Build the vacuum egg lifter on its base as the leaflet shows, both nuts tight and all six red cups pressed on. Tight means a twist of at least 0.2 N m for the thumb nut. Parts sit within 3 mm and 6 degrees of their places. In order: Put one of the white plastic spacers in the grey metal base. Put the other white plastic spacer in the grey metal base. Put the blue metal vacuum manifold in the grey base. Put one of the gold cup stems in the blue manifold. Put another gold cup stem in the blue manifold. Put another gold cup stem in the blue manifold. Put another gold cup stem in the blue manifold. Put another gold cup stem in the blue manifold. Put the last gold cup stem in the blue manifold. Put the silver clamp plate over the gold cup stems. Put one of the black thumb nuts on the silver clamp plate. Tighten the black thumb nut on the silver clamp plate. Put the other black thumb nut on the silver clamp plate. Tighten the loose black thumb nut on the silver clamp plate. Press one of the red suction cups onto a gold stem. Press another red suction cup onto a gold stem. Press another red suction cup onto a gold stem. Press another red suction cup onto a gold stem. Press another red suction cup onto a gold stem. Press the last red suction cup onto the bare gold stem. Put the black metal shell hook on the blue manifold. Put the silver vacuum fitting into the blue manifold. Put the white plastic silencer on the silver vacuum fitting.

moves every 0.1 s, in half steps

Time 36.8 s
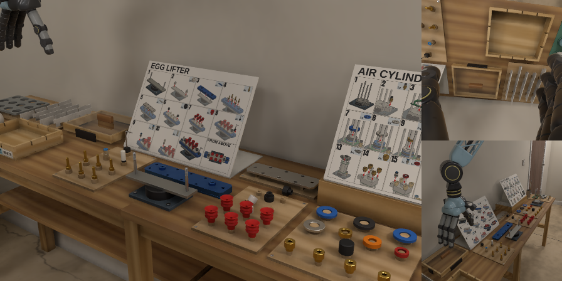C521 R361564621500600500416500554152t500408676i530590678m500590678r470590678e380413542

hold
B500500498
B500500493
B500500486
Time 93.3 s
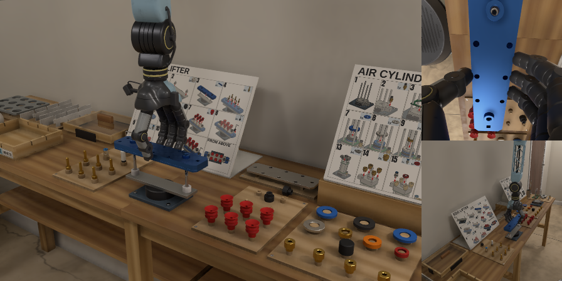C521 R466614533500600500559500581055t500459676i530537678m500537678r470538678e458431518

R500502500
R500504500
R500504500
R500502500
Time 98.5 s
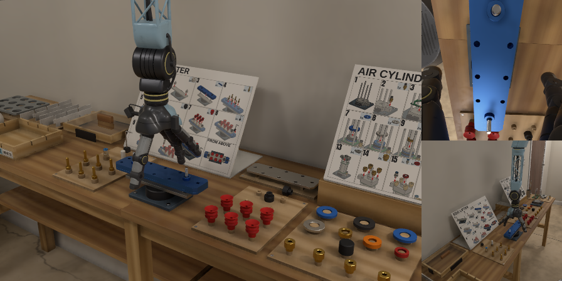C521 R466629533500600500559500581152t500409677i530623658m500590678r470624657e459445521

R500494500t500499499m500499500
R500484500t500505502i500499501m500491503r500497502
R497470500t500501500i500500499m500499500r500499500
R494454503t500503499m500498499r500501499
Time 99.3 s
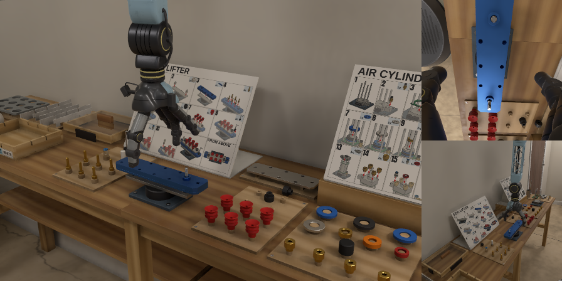C521 R464614535500600500559500581135t500419676i530619662m500578678r470625656e456431519

R468472527500512500500t500508500m500490500
R459486535499518501500t500506500m500490500
R453496541499520501500t500506500m500490500
R453500544500520500500t500507499m500489500
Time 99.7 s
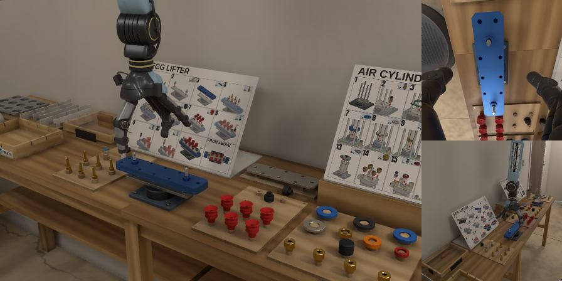C521 R456610542500600500569500573114t500428676i530619662m500565678r470625656e447427523

R452500545500520500500t500508499m500489500
R452498545500522500500t500508500m500489500
R450498544500520500500t500508500m500489500
R450498544500520500500t500509500m500489500
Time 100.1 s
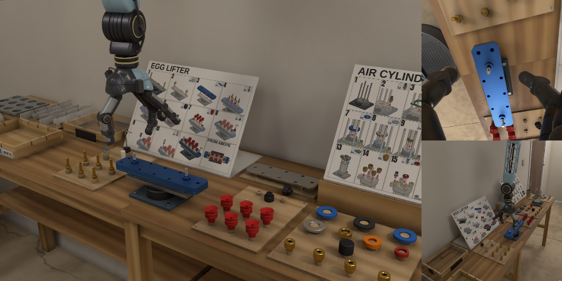C521 R446610552500600500579500561091t500437676i530619662m500551678r470625657e436428529

R449500542500520500500t500509500m500489500
R450500544500520500500t500509500m500488500
R455508539500518500500t500509500m500488500
R461520534501514499500t500509500m500488500
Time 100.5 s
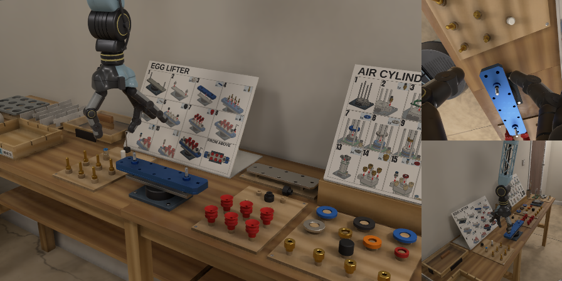C521 R435611561500600499587501549067t500447676i530619662m500537678r470625657e425430533

R468536527501508499500t500510500m500489500
R474548519t500511500m500490500
R483554514t500512500m500495500
R490554507t500512500m500495500
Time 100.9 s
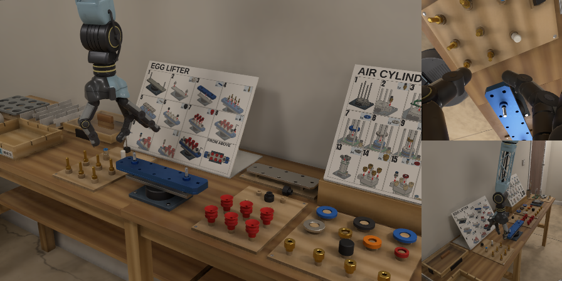C521 R429620565500600500589500545043t500459676i530619662m500525678r470625657e419439537

R494546503t500512500
R499534501t500512500m500498500
R500518500t500502499i500505496m500496499r500499501
Rt500506498i500502498m500488496r500495505
